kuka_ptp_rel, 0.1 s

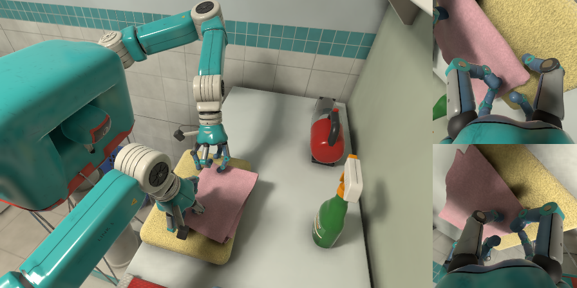R joints 70 47 -53 113 79 -82 -96, 450 -93 81, 18 33 -93, -98 16 -14, 43, tips 0 -11 119, 19 0 91, 0 46 123, -19 0 91. L joints 103 48 -95 108 -84 48 -104, 460 49 80, 18 -37 -91, -98 3 -20, 46, tips 0 45 123, 19 0 91, 0 -15 123, -20 0 91. Torso joints 395. Camera 609 -388 568, -23 72 -66, 95 31 0

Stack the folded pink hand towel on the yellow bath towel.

L: PTP_REL {A1 -0.11, A2 -0.03, A3 -0.08, A4 0.03, A5 -0.19, A6 -0.12, A7 0.08}
